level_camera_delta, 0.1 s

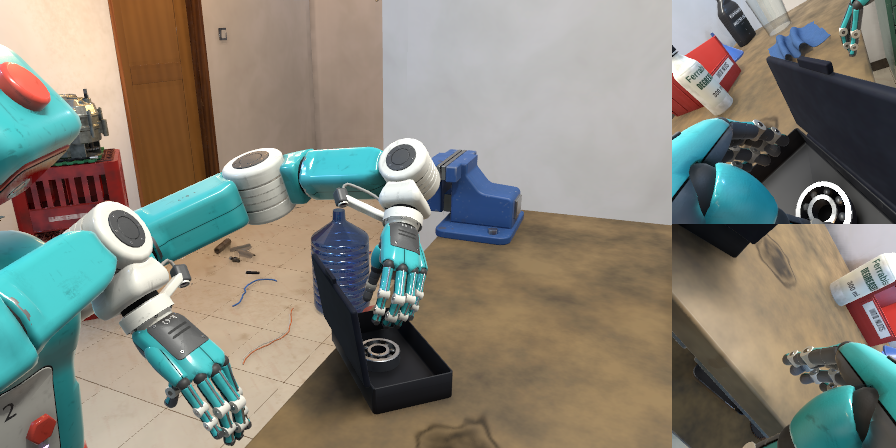R -123 303 393, 0 100 0, 89 0 -45, 63, tips 10 -8 81, 14 69 82, 3 70 83, -8 70 80, -19 69 68. L 31 275 522, -36 92 -15, -15 10 98, 56, tips 10 2 82, 14 -64 83, 2 -64 83, -8 -64 80, -18 -64 70. Camera 347, -1 33 94, 100 4 0

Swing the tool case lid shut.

R500500500500500500500 L497479499500487498500t500499501i500500500m500500500r500499500l500500500
